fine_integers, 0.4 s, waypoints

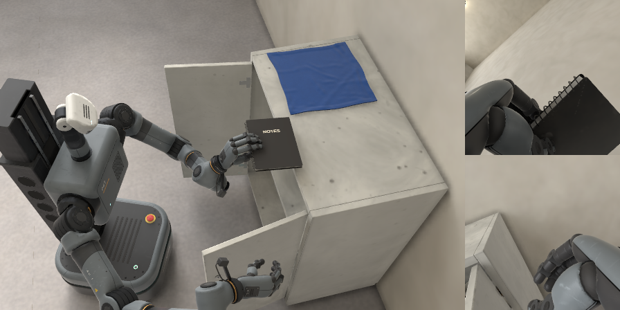R 700 -266 881, 15 82 -56, 98 -17 1, 21, tips 17 28 123, 25 66 125, 6 66 124, -14 66 121. L 623 91 951, 91 39 12, 11 6 -99, 7, tips 17 -35 123, 24 -58 126, 6 -58 125, -14 -58 121. Camera 686 -758 2112, -10 57 -82, 99 17 0
70009,-26634,88147,-17917,-15123,-9676,2060,1672,2848,12339,2520,6557,12473,560,6560,12429,-1428,6601,12123,62295,9148,95051,-12646,8446,-9406,668,1726,-3505,12318,2449,-5839,12555,560,-5806,12486,-1352,-5761,12085

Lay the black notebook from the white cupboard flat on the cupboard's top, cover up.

69938,-26733,88105,-17910,-15120,-9684,2038,1661,2831,12341,2480,6504,12479,560,6572,12430,-1435,6587,12124,71195,7556,93051,-12557,8993,-9988,0,2099,-6397,10993,2249,-3727,11629,560,-4898,11969,-1356,-5309,11908
